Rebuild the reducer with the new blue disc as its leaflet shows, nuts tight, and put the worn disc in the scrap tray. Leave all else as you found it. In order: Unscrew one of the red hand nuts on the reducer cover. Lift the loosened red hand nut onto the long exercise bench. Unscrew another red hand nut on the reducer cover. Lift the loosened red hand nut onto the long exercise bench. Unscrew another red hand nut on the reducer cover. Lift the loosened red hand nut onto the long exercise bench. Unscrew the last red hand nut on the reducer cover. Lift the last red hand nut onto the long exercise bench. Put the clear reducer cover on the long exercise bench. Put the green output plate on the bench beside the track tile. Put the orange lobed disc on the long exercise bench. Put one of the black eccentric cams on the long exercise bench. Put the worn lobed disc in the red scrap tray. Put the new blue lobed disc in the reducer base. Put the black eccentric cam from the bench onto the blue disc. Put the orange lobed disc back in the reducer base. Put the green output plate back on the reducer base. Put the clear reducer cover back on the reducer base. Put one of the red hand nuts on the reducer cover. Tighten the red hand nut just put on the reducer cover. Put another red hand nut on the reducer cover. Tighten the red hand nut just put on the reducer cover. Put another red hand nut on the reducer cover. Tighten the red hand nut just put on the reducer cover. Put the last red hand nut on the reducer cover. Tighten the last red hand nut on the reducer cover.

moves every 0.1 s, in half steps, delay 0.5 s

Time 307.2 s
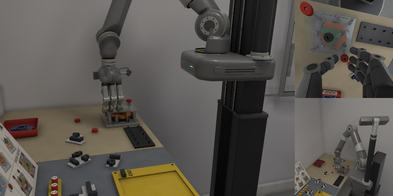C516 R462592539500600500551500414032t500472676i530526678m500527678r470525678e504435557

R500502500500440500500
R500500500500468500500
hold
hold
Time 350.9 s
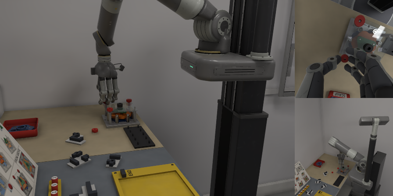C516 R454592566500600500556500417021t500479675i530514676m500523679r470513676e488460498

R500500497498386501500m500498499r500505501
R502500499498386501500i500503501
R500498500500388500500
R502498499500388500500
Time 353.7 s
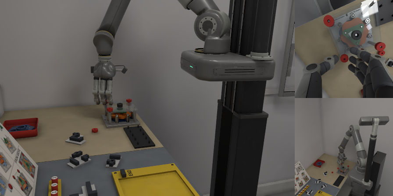C516 R454592565500600500500500400031t500472676i530526678m500527678r470526678e505438566

R500500497500418500500
R499500498500444500500
R500500500500470500500
R500500500
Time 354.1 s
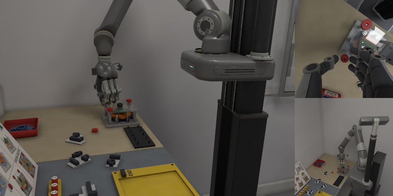C516 R454592565500600500576500435031t500472676i530526678m500527678r470526678e507440575

hold
hold
Rt500507500i500493500m500492500r500493500
R500500500500504500500t500511500i500488500m500488500r500489500
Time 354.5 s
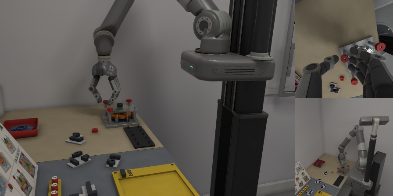C516 R453592565500600500600500496031t500472676i530526678m500527678r470526678e509443581

R500500500500508500500t500511500m500488500r500489500
R500500500500512500500t500499500i500502500m500500499r500503500
R498502501500528500500t500501498i500504499m500498497r500504499
R498502501500550500500t500506495i500502498m500495496r500502498
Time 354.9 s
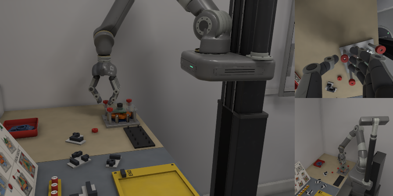C516 R453592565500600500600500497031t500472676i530526678m500526678r470526678e509443581

R500500500498578501500t500507496
R500498500500600500500t500508497i500495499m500492498r500495499
R500498500500608500500
R500498500500610500500i500497500m500491498r500497500
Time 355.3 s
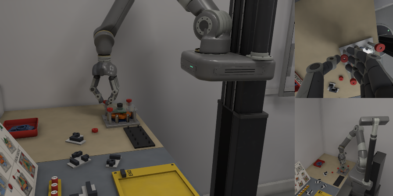C516 R454592565500600500599500489022t500478676i530518678m500523679r470518678e509443581

R502498499500610500500
R502498499500612500500
R500498500500612500500t500507498
R499498498500610500500
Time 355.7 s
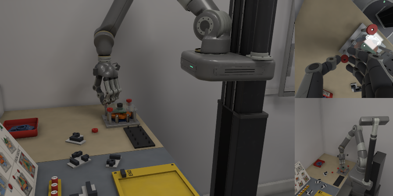C516 R454592566500600500573500432020t500480674i530517676m500523678r470517676e507441576

R499498498500610500500i500499500m500490497
R500500500500610500500r500499500
R499500498500610500500
R499498498500612500500t500508498
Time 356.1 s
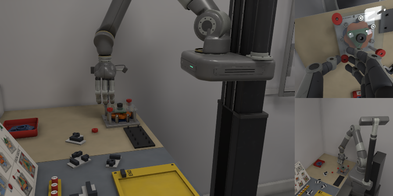C516 R454592566500600500496500400019t500480674i530515676m500523678r470516676e505438568

R499500498502612499500
R500500500502610499500
R500500500500610500500t500509497i500499500
R498500501500610500500m500490497r500499500
